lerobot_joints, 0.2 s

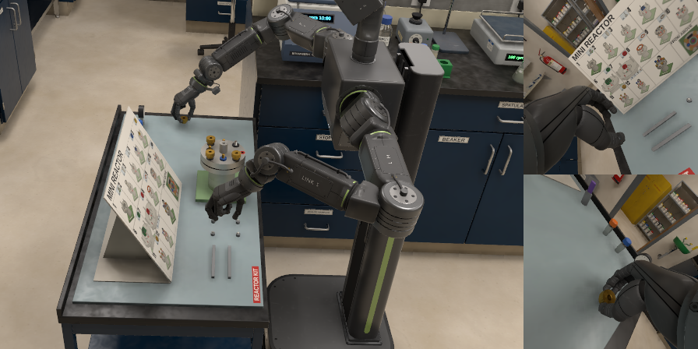R joints 87 66 -119 87 91 -21 -1, 547 -370 36, 0 0 -100, 93 37 0, 18, tips 12 23 104, 20 53 105, 4 55 105, -9 35 47, -18 35 43. L joints 125 101 -122 132 65 -65 37, 409 370 207, 0 0 -100, -100 0 0, 33, tips 12 -17 104, 20 -62 106, 5 -62 105, -8 -34 55, -18 -33 50. Torso joints 730. Base. Camera 452 1534 1146, -8 -82 -57, -100 4 8
{"right_j1.pos": 87.0, "right_j2.pos": 65.7, "right_j3.pos": -119.3, "right_j4.pos": 86.9, "right_j5.pos": 90.8, "right_j6.pos": -20.8, "right_j7.pos": -0.8, "right_grip.pos": 22, "right_thumb_x.pos": 12.1, "right_thumb_y.pos": 23.4, "right_thumb_z.pos": 104.2, "right_index_x.pos": 20.0, "right_index_y.pos": 53.1, "right_index_z.pos": 105.3, "right_middle_x.pos": 4.4, "right_middle_y.pos": 55.0, "right_middle_z.pos": 105.1, "right_ring_x.pos": -8.7, "right_ring_y.pos": 35.4, "right_ring_z.pos": 46.7, "right_little_x.pos": -18.3, "right_little_y.pos": 35.2, "right_little_z.pos": 42.5, "left_j1.pos": 124.7, "left_j2.pos": 101.1, "left_j3.pos": -122.2, "left_j4.pos": 132.4, "left_j5.pos": 65.3, "left_j6.pos": -64.9, "left_j7.pos": 36.6, "left_grip.pos": 40, "left_thumb_x.pos": 12.3, "left_thumb_y.pos": -16.7, "left_thumb_z.pos": 104.2, "left_index_x.pos": 20.2, "left_index_y.pos": -61.7, "left_index_z.pos": 105.7, "left_middle_x.pos": 4.9, "left_middle_y.pos": -62.0, "left_middle_z.pos": 105.4, "left_ring_x.pos": -8.5, "left_ring_y.pos": -33.6, "left_ring_z.pos": 55.3, "left_little_x.pos": -18.1, "left_little_y.pos": -32.6, "left_little_z.pos": 49.8, "t1.pos": 729.5, "forward.pos": 0.0, "left.pos": 0.0, "turn_left.pos": 0.0}

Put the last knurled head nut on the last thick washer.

{"right_j1.pos": 90.1, "right_j2.pos": 68.4, "right_j3.pos": -117.7, "right_j4.pos": 95.1, "right_j5.pos": 91.8, "right_j6.pos": -25.5, "right_j7.pos": -6.9, "right_grip.pos": 4, "right_thumb_x.pos": 13.0, "right_thumb_y.pos": 41.4, "right_thumb_z.pos": 98.2, "right_index_x.pos": 18.4, "right_index_y.pos": 43.7, "right_index_z.pos": 102.2, "right_middle_x.pos": 4.4, "right_middle_y.pos": 45.4, "right_middle_z.pos": 101.4, "right_ring_x.pos": -8.9, "right_ring_y.pos": 35.6, "right_ring_z.pos": 46.5, "right_little_x.pos": -18.0, "right_little_y.pos": 35.2, "right_little_z.pos": 42.4, "left_j1.pos": 124.7, "left_j2.pos": 101.2, "left_j3.pos": -122.2, "left_j4.pos": 132.4, "left_j5.pos": 65.3, "left_j6.pos": -64.9, "left_j7.pos": 36.6, "left_grip.pos": 40, "left_thumb_x.pos": 12.4, "left_thumb_y.pos": -16.3, "left_thumb_z.pos": 104.2, "left_index_x.pos": 20.1, "left_index_y.pos": -61.8, "left_index_z.pos": 105.7, "left_middle_x.pos": 4.9, "left_middle_y.pos": -62.1, "left_middle_z.pos": 105.3, "left_ring_x.pos": -8.5, "left_ring_y.pos": -33.6, "left_ring_z.pos": 55.3, "left_little_x.pos": -18.0, "left_little_y.pos": -32.5, "left_little_z.pos": 49.8, "t1.pos": 729.5, "forward.pos": 0.0, "left.pos": -0.1, "turn_left.pos": 0.0}
